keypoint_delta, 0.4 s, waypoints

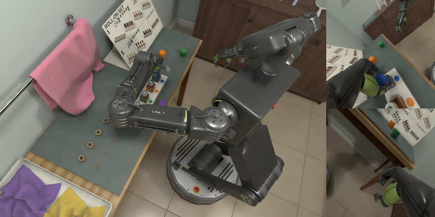R 435 1120 963, 0 100 0, -97 0 25, 33, tips 15 23 124, 23 71 125, 6 71 125, -10 41 66, -21 39 60. L 27 952 756, 0 100 0, -42 0 -91, 18, tips 17 -24 124, 15 -68 125, 7 -45 63, -10 -43 56, -22 -42 51. Base. Camera 1836, 5 87 49, 100 -6 0

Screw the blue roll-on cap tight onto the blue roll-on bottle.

R500500500504500499495500501t500500500i500500500m500500501r500500500l500499500 L499501500507500514495500486t495486496i502514497m500500500r500500500l500500500 B500500500
